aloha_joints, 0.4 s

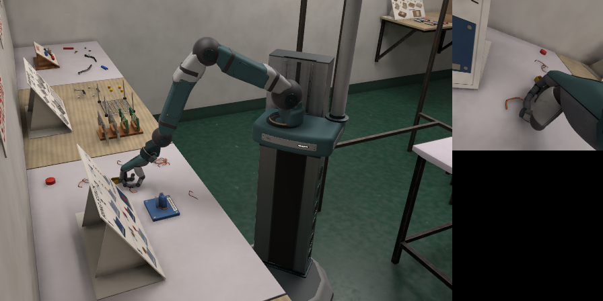R joints 55 54 104 -17 23, 419 -472 -5, 24 7 -97, 28 -96 0, 0, tips 18 39 106, 19 52 107, 7 44 67. Torso joints 705. Base. Camera 1541 435 916, -80 -37 -47, -42 91 2
[0.967, 0.940, 1.817, -0.300, 0.403, 0.00, 0.018, 0.039, 0.106, 0.019, 0.052, 0.107, 0.007, 0.044, 0.067, 0.705, 0.000, 0.000, 0.000]

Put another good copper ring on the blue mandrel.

[0.956, 0.839, 1.879, -0.275, 0.405, 0.00, 0.018, 0.042, 0.104, 0.019, 0.048, 0.105, 0.007, 0.045, 0.062, 0.705, 0.000, 0.000, 0.000]
